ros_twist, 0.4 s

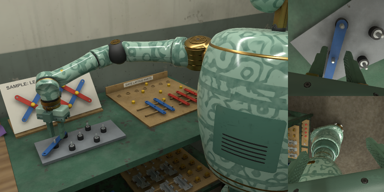R 343 -201 332, 0 0 -100, 0 -100 0, 110. L -270 654 58, 0 0 -100, 35 -94 0, 32. Base. Camera -804 -140 628, 74 53 -42, 57 -82 -3

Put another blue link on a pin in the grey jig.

right_twist: {linear: {x: 0.000, y: 0.000, z: 0.000}, angular: {x: 0.00, y: 0.00, z: 0.00}}
right_gripper: {position: 0.110}
left_twist: {linear: {x: 0.150, y: -0.047, z: 0.054}, angular: {x: -0.01, y: 0.01, z: 0.10}}
left_gripper: {position: 0.032}
cmd_vel: {linear: {x: 0.000, y: 0.000}, angular: {z: 0.000}}
